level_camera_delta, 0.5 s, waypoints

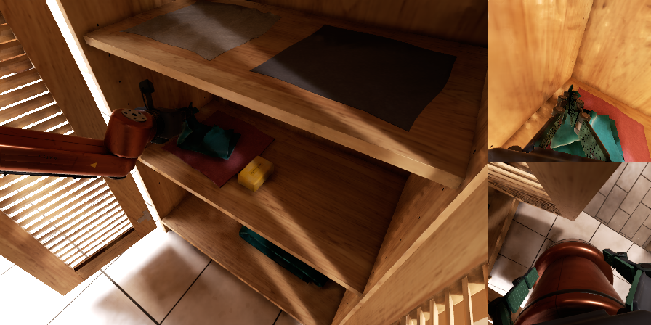R -57 530 -134, 0 100 0, 17 0 -99, 138. L -177 461 637, 21 46 86, 97 1 -25, 5. Camera 550, -1 73 69, 100 2 0

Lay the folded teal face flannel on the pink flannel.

R500500500 L530524493489503505495
